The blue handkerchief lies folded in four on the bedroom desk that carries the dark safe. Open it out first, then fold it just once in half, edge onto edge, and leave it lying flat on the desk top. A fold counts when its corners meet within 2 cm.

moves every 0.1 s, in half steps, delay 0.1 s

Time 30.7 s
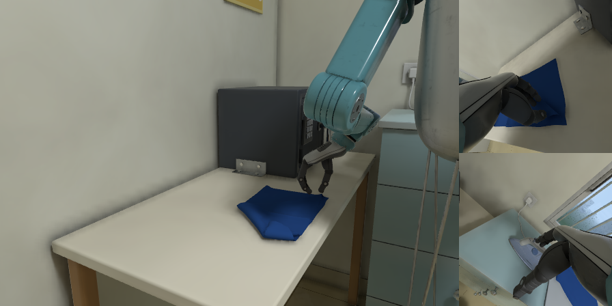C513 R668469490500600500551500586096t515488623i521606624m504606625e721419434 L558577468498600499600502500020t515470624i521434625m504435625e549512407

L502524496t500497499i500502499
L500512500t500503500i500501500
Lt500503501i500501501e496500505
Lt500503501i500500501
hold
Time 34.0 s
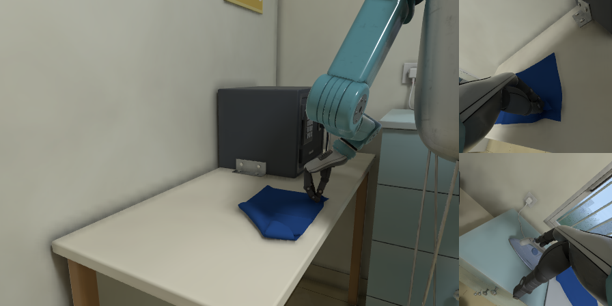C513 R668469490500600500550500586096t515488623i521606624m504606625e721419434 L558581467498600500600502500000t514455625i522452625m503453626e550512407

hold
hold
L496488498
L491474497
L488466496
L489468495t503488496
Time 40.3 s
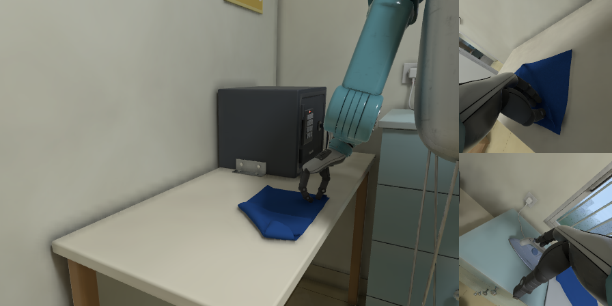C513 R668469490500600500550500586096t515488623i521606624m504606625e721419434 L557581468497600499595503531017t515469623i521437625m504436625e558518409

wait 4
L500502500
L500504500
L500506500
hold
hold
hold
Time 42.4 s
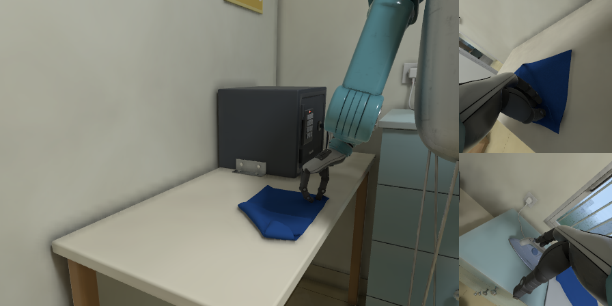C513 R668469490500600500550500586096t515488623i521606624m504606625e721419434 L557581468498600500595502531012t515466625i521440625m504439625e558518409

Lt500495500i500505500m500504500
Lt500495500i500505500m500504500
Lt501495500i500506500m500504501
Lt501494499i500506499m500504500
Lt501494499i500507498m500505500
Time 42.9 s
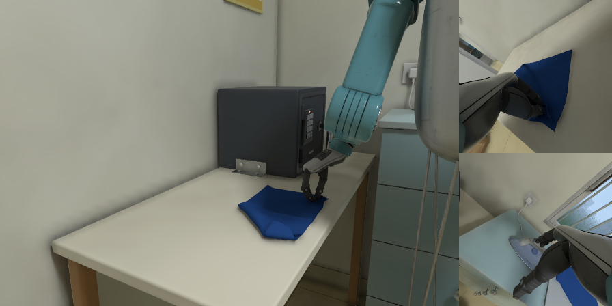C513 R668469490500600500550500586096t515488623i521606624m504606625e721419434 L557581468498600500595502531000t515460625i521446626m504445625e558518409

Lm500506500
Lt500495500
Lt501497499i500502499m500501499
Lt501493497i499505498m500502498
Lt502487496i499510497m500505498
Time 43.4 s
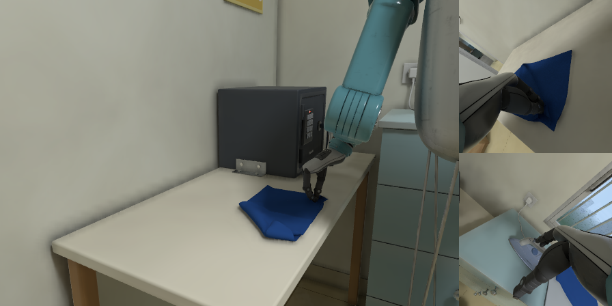C513 R668469490500600500550500586096t515488623i521606624m504606625e721419434 L557581468498600500595502531000t514458626i522449626m504450626e558518409

Lt502486495i499511496
L499502498t502486496
hold
hold
L500498500
L496488498t502486495m500505498
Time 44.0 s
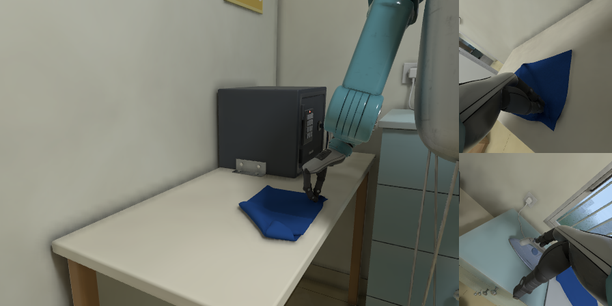C513 R668469490500600500550500586096t515488623i521606624m504606625e721419434 L557581468498600500595502531000t514456625i523450625m504452626e558518409

L491476497
L488468493
L489468495i497510496
L493480497
Lt501499500i498501500m501497500
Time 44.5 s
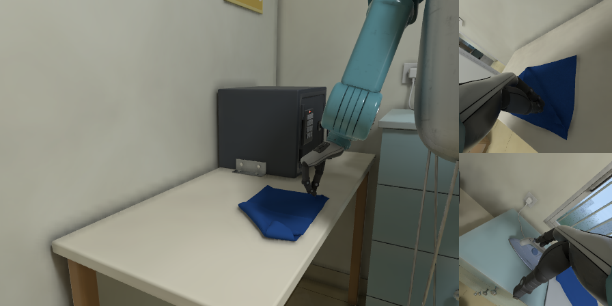C513 R668469490500600500550500586096t515488623i521606624m504606625e721419434 L555575467498600500595502530000t514455625i523450626m503452626e556516407

Lt501501500i499500500
hold
Lt501500499
Lt501499499
Li500502499
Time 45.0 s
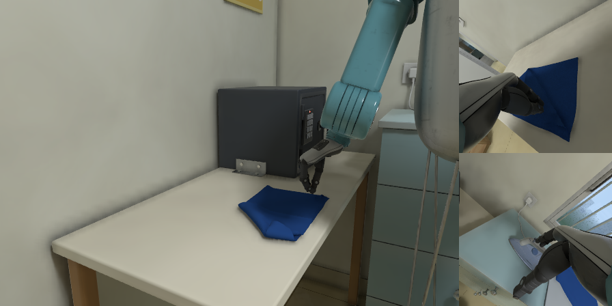C513 R668469490500600500550500586096t515488623i521606624m504606625e721419434 L554574467497600499595503531000t514458625i521448626m504450626e556516407

Lt501497499i500502499m500500499
Li500502499m500501499
Lt501496499i500503499
Lt501496499
hold
Lt501497499i499502499
hold
Li500502499
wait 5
Lt501497498
hold
hold
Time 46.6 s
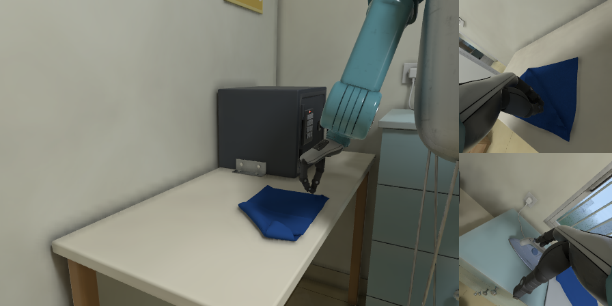C513 R668469490500600500550500586096t515488623i521606624m504606625e721419434 L554574467497600499595503531000t514457624i522449625m504450625e556516407

L501502502500502500500t501497499
L503506501t501503500i500496500m500496500
L503508501499504498500t500512501i500489501m500489501
L503508501501504497500t500516500i501484501m500489500
L501508502t500513500i500488500m500488500
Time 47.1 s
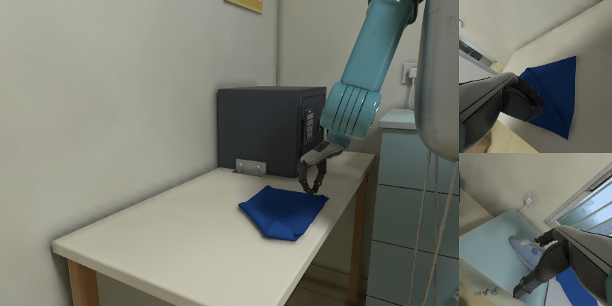C513 R668469490500600500550500586096t515488623i521606624m504606625e721419434 L555575467498600499596502528006t514464624i522442626m504443625e556516407

L501508502502504499500
L501508502e489496505
L503508501500504500500t501500500i499500500e483494507
Lt501499501e487496506
hold
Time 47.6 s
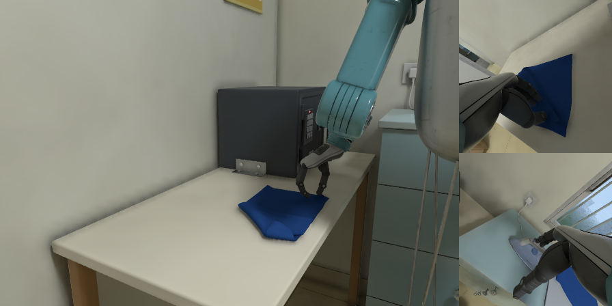C513 R668469490500600500550500586096t515488623i521606624m504606625e721419434 L555578467499600500597501525024t515473624i522433626m504434625e554515408

hold
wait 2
L500506500
L501512502499500498500
L504514502
L503514501
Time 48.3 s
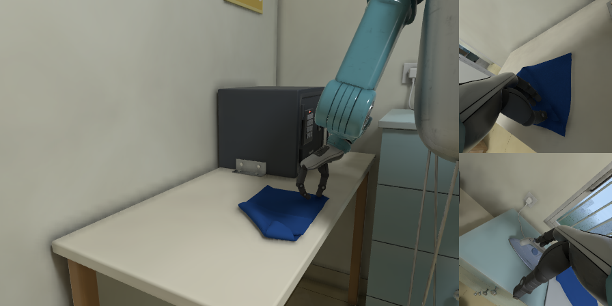C513 R668469490500600500550500586096t515488623i521606624m504606625e721419434 L556579467499600500597501525023t515472625i521434626m504434625e554515408

hold
hold
hold
L500502500
L500504500
L500506500
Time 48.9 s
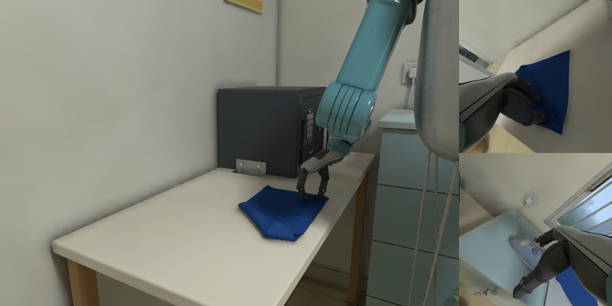C513 R668469490500600500550500586096t515488623i521606624m504606625e721419434 L556581467500600499597501525023t515472625i521434626m504434625e555516409

L500506500
L500506500
L500508500
L500506500
hold
Lt500501499
Li500501499
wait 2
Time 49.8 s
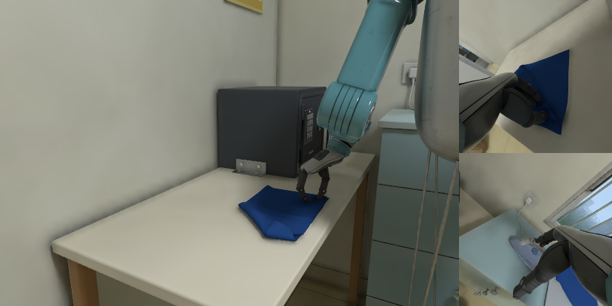C513 R668469489500600500550500586096t515488623i521606624m504606625e721419434 L556581468499600500597501525023t515473624i521434625m504434625e555516409

Lt501499500i500501500
Lt501495500i500503500m500502500
Lt501491498i500506499m500503499
hold
Lt501493499i500505499m500502500
hold
Lm500501500
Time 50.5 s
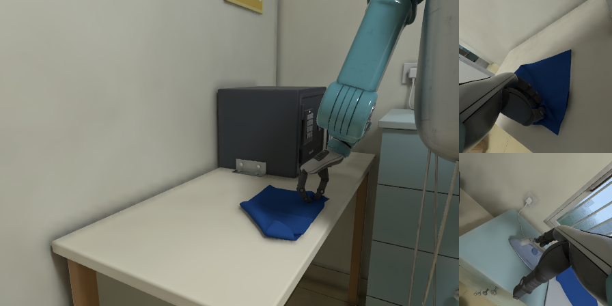C513 R668469490500600500550500586096t515488623i521606624m504606625e721419434 L556582468499600500597501525011t516464622i521440624m504437624e555516409

Lt500498500i500503500m500502500
Lt500497499m500503500
Li500503500
Lt500497499m500502500
Li500502500
Lm500501500
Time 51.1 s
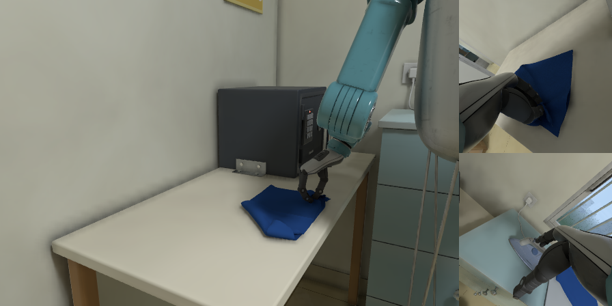C513 R668469490500600500550500586096t515488623i521606624m504606625e721419434 L556582468499600500597501525003t516460622i521444624m504441624e555516409

Lt500498500i500502499m500501500
Lm500501500
Lm500501500
Lt500498500i500502500m500501500
L500498500
L499494498m500501500e489496502
L496488498t500497499i499503499m500502500e483492504
L493480497
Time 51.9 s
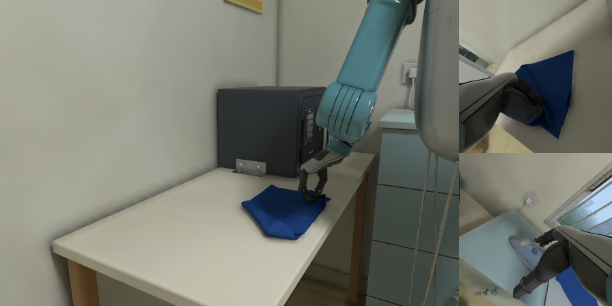C513 R668469490500600500550500586096t515488623i521606624m504606625e721419434 L556581467500600499597501525000t516459622i521445624m504443624e554516409

L491474497
L491470497i500504499
L492474496
L496486498t500496499m500501500
hold
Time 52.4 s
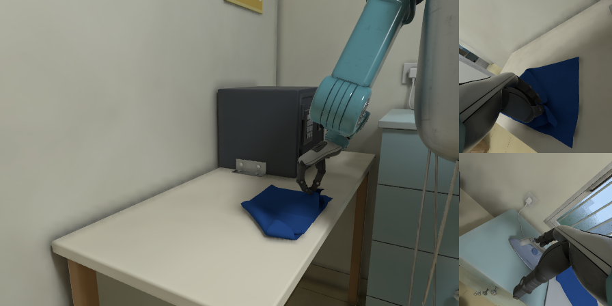C513 R668469490500600500551500586096t515488623i521606624m504606625e721419434 L554575467500600500597500525000t516459622i521445624m504445624e551513408

hold
L500500500m500501500
Li500504499
hold
Lt500495499i500505499
Lm500501500
hold
Lt501494498i499506498m500502500
hold
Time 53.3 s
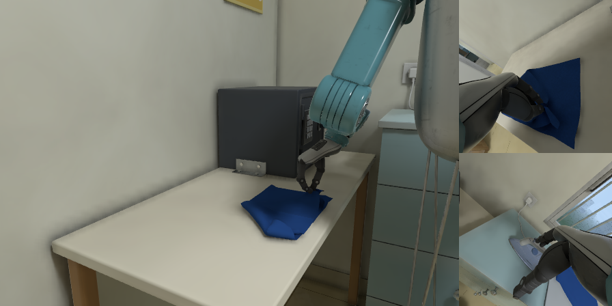C513 R668469490500600500550500586096t515488623i521606624m504606625e721419434 L554574466500600499597501525000t515458623i521445625m504447624e551513407

hold
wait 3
L494496499
L473476489499504506500
L451454478500506510500
L439444474498508511500e454452471
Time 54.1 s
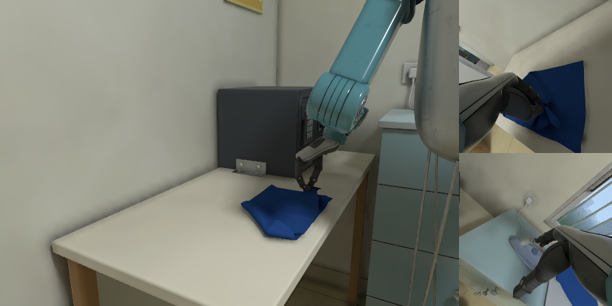C513 R668469490500600500550500586096t515488623i521606624m504606625e721419434 L550571465497600499597503524000t515458623i521445625m504447624e549512406

L436442473498508511500e452446472
L433446473497508514500e456444472
L432448474497508514500e468444466
L428454476497506514500e492458457
L424458477497504514500e517474450
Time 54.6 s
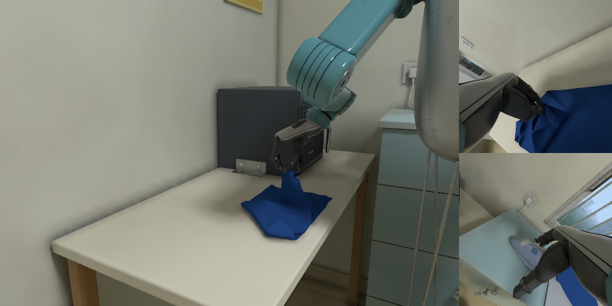C513 R668469490500600500551500586096t515488623i521606624m504606625e721419434 L533557458486599498598514517000t515458623i521445625m504447624e539498398

L421464476498502516500e511472456
L418466478498502516500
L417470481498504516500
L417470481498504516500t501494498
L418474478498504516500
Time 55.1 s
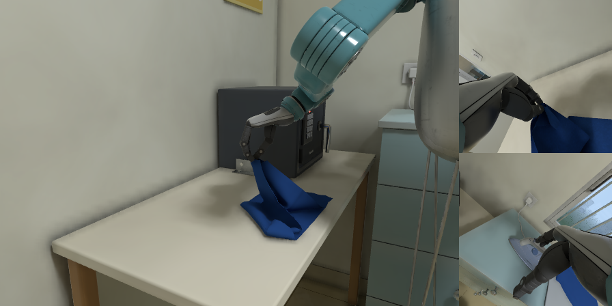C513 R668469490500600500550500586096t515488623i521606624m504606625e721419434 L511548453474596497596526513000t515458623i521445625m504447624e539489389

L416478480498502516500
L417492481497502517500
L418504483498502518500
L421518483498504518500
L427530485498504518500
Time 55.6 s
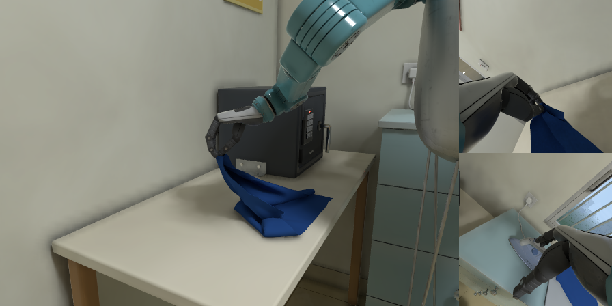C513 R668469490500600500550500586096t515488623i521606624m504606625e721419434 L489545448460592495591540511000t515458623i521445625m504447624e536481386

L432540488498502518500
L436546491500502517500e516546516
L437548489500502517500
L438550487500502517500
L438552491498504518500e514550532
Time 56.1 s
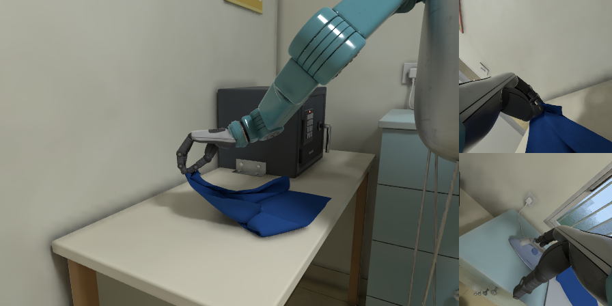C513 R668469490500600500550500586096t515488623i521606624m504606625e721419434 L471555445447584495584554508000t515458623i521445625m504447624e538489390

L446556491498502518500e519558538
L461554493498502516500
L473550496500502514500
L480548499501500512500
L484550498501500512500
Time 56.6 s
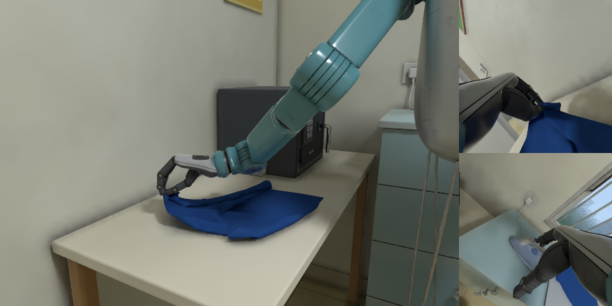C513 R668469490500600500550500586096t515488623i521606624m504606625e721419434 L459568443435576495576565506000t515458623i521445625m504447624e540501399

L487550499498500511500
L489546498500500510500
L494528499500500507500
hold
L500502500
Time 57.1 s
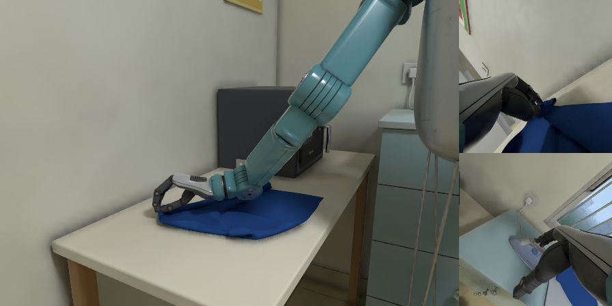C513 R668469490500600500550500586096t515488623i521606624m504606625e721419434 L456578442429570495570571506000t515458623i521445625m504447624e542509412

hold
hold
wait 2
Lt501496499i500505498m500500499
Lt500504500i500498499m500494500
Lt500513501i500491500m500488501
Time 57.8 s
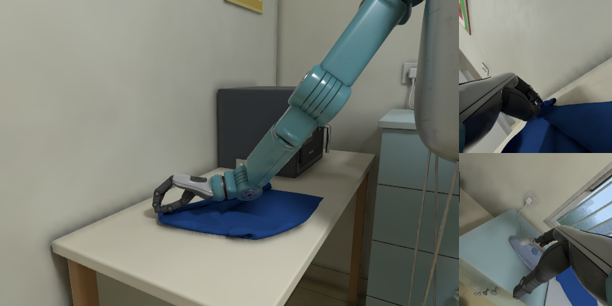C513 R668469490500600500551500586096t515488623i521606624m504606625e721419434 L456579442429570494570571506000t515458623i521445625m504447624e542509412

Lt500516501i500488500m500487501
Li500490501m500491501
Lt500506501
Lt500503501
hold
Lt500503501
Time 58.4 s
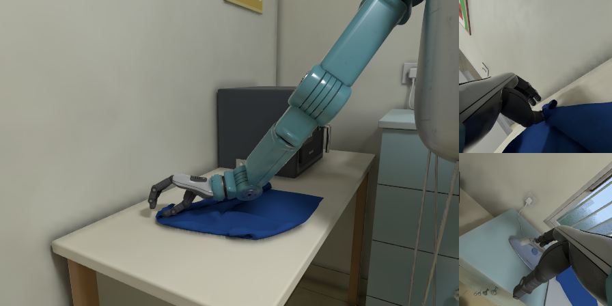C513 R668469490500600500550500586096t515488623i521606624m504606625e721419434 L456578442429570494570571506024t515472624i521433625m504433625e542509412

hold
Lt500504501
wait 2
L505472497501502487500t500505500
L511442495501504473500
L518424495502508467500t500502500e479420401
L524424500501510466500t500498500e477412419
L537430509498516468500e480410431
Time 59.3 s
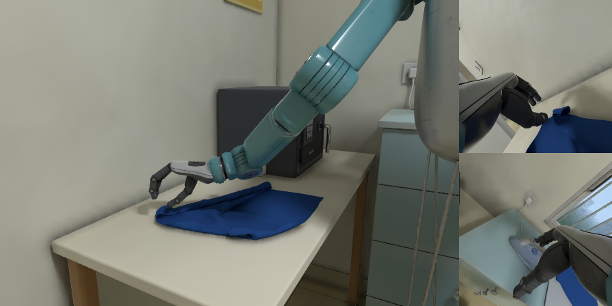C513 R668469489500600500551500586096t515488623i521606624m504606625e721419434 L458569442440580497580560504028t515476625i521433625m504433625e540500398

L551434514494522470500
L562442516493526468500e502430446
L566444518493526468500e529462447
L565444521493526471500e547488449
L565444521493528471500e547496459
